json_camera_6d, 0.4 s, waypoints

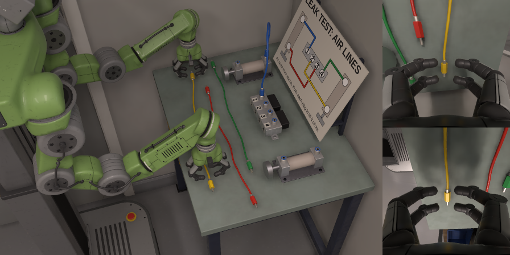R 55 148 1523, 7 63 77, 97 -22 9, 28, tips 18 -22 130, 18 22 130, -18 22 130, -18 -22 130. L -1 -210 1823, 7 64 77, -99 11 -1, 28, tips 19 22 130, 18 -22 130, -18 -22 130, -18 22 131. Base. Camera 1316, -6 -63 -77
{"right": {"position": [0.055, 0.148, 1.523], "rotation": [-0.229, -0.743, 0.629, 0.971, -0.220, 0.093], "gripper": 0.028, "thumb": [0.018, -0.022, 0.130], "index": [0.018, 0.022, 0.130], "middle": [-0.018, 0.022, 0.130], "ring": [-0.018, -0.022, 0.130]}, "left": {"position": [-0.001, -0.210, 1.823], "rotation": [0.092, 0.763, -0.640, -0.993, 0.114, -0.006], "gripper": 0.028, "thumb": [0.019, 0.022, 0.130], "index": [0.018, -0.022, 0.130], "middle": [-0.018, -0.022, 0.130], "ring": [-0.018, 0.022, 0.131]}, "base": [0.000, 0.000, 0.000]}

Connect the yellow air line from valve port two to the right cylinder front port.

{"right": {"position": [0.059, 0.152, 1.522], "rotation": [-0.228, -0.746, 0.626, 0.971, -0.217, 0.096], "gripper": 0.028, "thumb": [0.018, -0.022, 0.131], "index": [0.018, 0.022, 0.130], "middle": [-0.018, 0.022, 0.130], "ring": [-0.018, -0.022, 0.130]}, "left": {"position": [0.004, -0.207, 1.821], "rotation": [0.091, 0.765, -0.637, -0.994, 0.111, -0.009], "gripper": 0.028, "thumb": [0.019, 0.022, 0.130], "index": [0.018, -0.023, 0.131], "middle": [-0.018, -0.022, 0.130], "ring": [-0.018, 0.022, 0.131]}, "base": [0.000, 0.000, -0.001]}
